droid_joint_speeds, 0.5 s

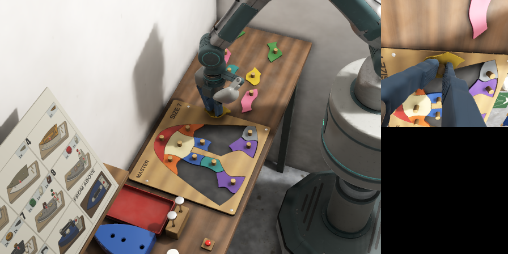R joints -21 36 113 3 34 -59, 484 180 55, -6 1 -100, -97 22 6, 13. Torso joints 173. Camera 76 1197 1336, 28 -56 -78, -92 -39 -5

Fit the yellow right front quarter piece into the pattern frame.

[-0.14, 0.03, -0.07, -0.06, 0.05, -0.52, 0.90, 0.000]
